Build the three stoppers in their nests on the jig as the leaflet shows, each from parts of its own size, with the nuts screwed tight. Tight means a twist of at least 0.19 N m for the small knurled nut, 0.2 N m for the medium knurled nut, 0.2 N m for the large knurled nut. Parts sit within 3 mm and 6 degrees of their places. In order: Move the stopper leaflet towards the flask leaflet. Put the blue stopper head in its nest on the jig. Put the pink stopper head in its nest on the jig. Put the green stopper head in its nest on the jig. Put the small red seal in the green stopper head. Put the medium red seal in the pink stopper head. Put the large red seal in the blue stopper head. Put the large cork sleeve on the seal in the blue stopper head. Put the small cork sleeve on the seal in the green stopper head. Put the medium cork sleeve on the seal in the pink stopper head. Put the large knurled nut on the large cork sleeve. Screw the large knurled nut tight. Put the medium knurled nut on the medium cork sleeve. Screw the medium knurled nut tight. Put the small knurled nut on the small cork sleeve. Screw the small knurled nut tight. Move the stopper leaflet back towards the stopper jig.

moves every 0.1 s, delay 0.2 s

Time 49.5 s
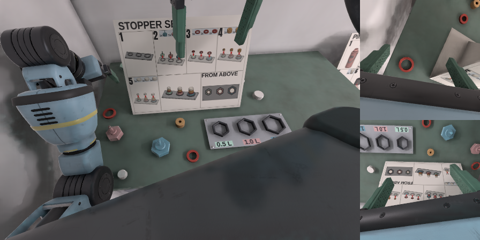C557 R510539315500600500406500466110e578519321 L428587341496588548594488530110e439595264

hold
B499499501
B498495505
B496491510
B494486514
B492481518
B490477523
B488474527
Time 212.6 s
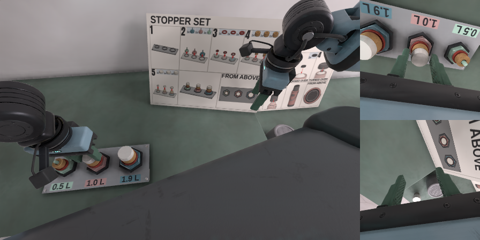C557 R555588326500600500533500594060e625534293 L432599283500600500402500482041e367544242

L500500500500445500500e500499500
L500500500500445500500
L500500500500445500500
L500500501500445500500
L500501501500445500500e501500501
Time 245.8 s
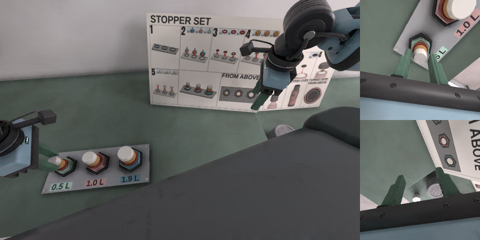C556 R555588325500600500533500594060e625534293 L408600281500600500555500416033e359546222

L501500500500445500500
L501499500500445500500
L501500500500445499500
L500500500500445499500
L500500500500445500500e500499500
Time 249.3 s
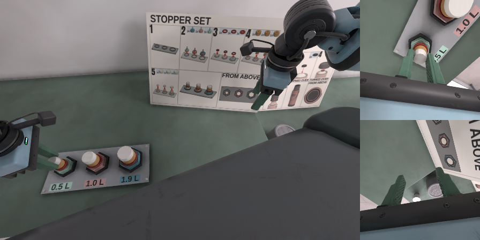C557 R555587325500600500533500594060e625534293 L408600281500600500531500405025e359546221

L500500499499555500500e500498501
L500500499499555500500
L501500499499555501500
L501500499500555501500e500498501
L500501499499555500500
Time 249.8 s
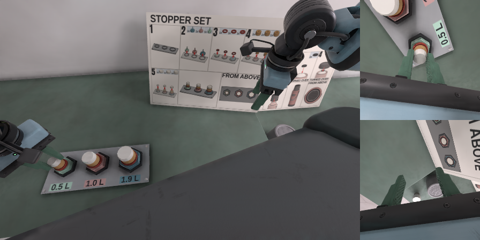C557 R555587325500600500533500594060e625534293 L408600281500600500434500425025e359546221

L500501499499555500500
L500501499499555500500
L500501499499555500500e499497499
L500501499499547500514
L500500499500509500509
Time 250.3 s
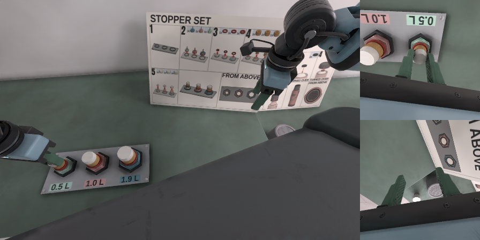C557 R555587325500600500533500594060e625534293 L409600281500600500402500519025e359546222

L500500499500468500500
L499500500500448500500
L500500501500445500500e500499501
L500500501500445500500
L500500500500445500500
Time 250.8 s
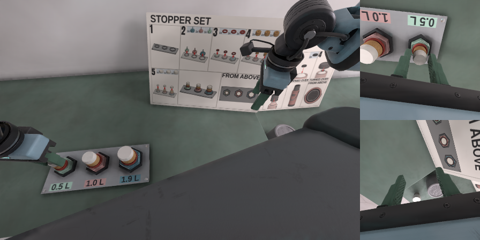C556 R555587325500600500533500594060e625534293 L409600280500600500400500493034e359546221

L500500500500445500500
L500501500500445500500e500499500
L500501500500445500500
L500500500500445500500
L500500500500445500500
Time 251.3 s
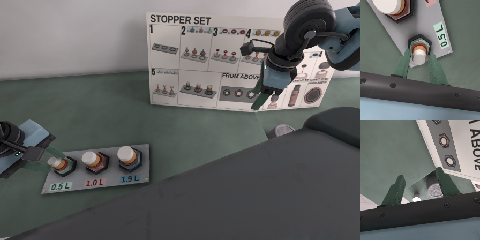C557 R555587325500600500533500594060e625534293 L409600280500600500456500410034e359546222

L500500500500445500500e499499499
L500499500500445500500
L499499500500445500500
L500500500500446500500
L500500501500446500500e499500499
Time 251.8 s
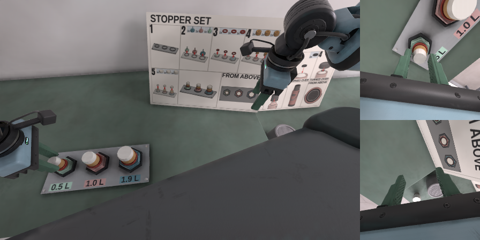C557 R555587325500600500533500594060e625534293 L409600280500600500556500417034e359546221

L500501501500445500500
L500501500500445500500
L501500500500445500500e499500499
L501500500500445500500
L500499500500445500500
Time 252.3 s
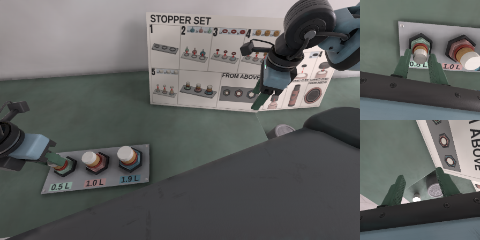C557 R555587325500600500533500594060e625534293 L409600280500600500600500506034e359547221

L500500500500445500500
L500500500500445500500e499498499
L500499500500445500500
L500499500500445500500
L500500500500445500500
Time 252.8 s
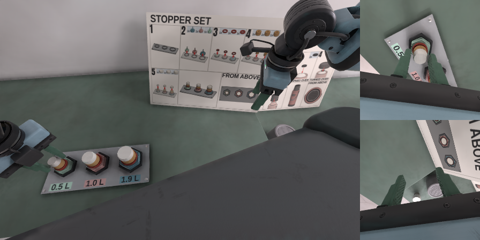C557 R555587325500600500533500594060e625534293 L409600281500600500545500589034e359547222

L499500500501445500500
L499500500501449500500e500498499
L500500499500469500500
L500500500500489500500
hold
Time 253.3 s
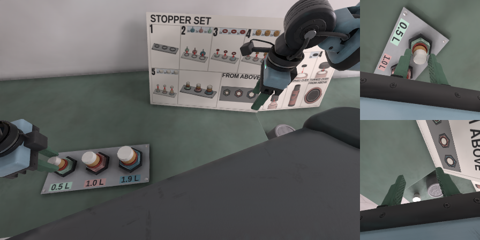C557 R555587325500600500533500594060e625534293 L409600281500600500452500588034e359548221

L500500500
L500500500500504500482
L500500500500522500500
L500500500500541500500
L500500499500550500500
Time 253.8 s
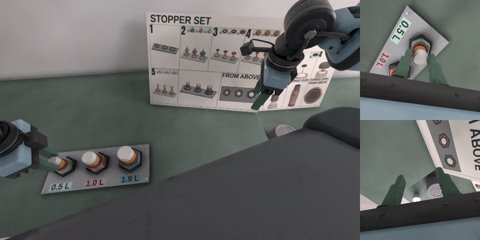C557 R555587325500600500533500594060e625534293 L409600281500600500454500589025e359548221

L501500499500552500500
L501500499499552500500e500497501
L501500499499552500500
L501500499499551500500
L500500499499551500500
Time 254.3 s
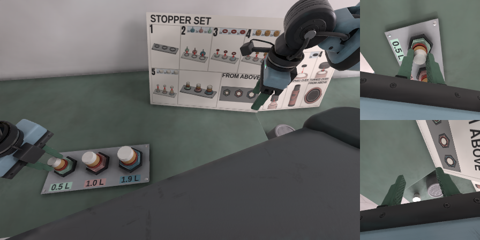C557 R555587325500600500533500594060e625534293 L409600281500600501545499589025e359548221

L500500499499552500500e500497501
L500500499499552500500
L501500499500551500500
L501500500500551500500
L500501500499552500500e500498501
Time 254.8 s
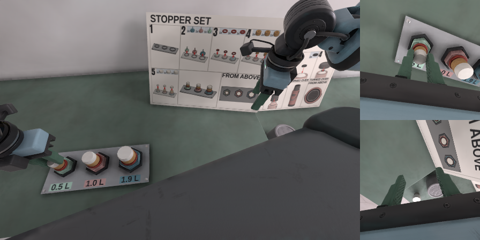C557 R555587325500600500533500594060e625534293 L409600280500600501599500513025e359547221

L500501500499552500500
L501501499499551500500
L501501499500551500500
L501501499500552499500e499497498
L501501499499552499500
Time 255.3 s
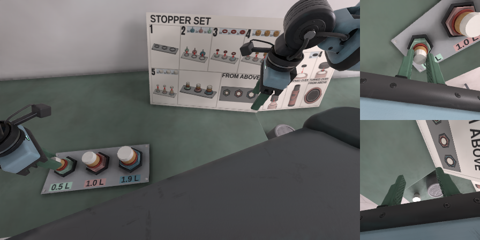C557 R555587325500600500533500594060e625534293 L409600281499600500567501426025e359547222

L500501499499552500500
L500501498499552500500
L500501499499551500500
L500501499499551500500e500497501
L500501499499552500500
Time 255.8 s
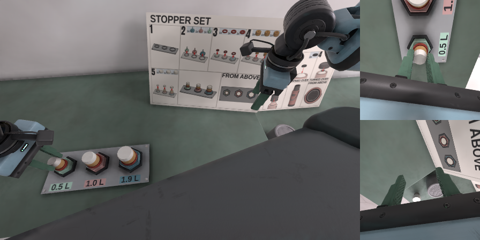C557 R555588325500600500533500594060e625534293 L409600281500600500475500403025e359546221

L499501499500551500500
L499501499500545500500
L499500499500539500500
L499500500499531501500
L500500500499523501500
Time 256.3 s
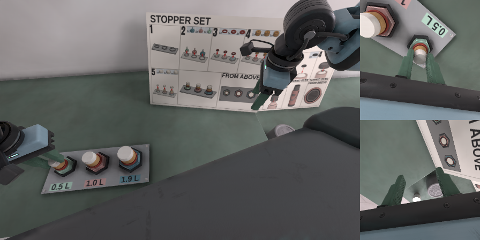C557 R555588325500600500533500594060e625534293 L408600281500600500409501459025e359546221

L500500500500514500500e500496501
hold
hold
hold
L500500500500501500514
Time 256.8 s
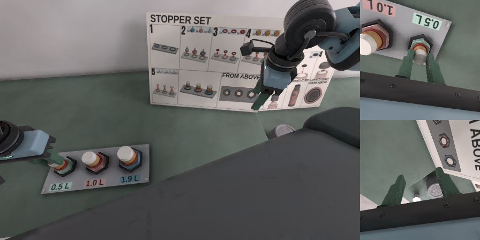C557 R555587325500600500533500594060e625534293 L409600281500600500401500486025e359545221

L500500500500501500511
hold
hold
R497496502499500501500 L500495500
R491489505498500504500 L499484500
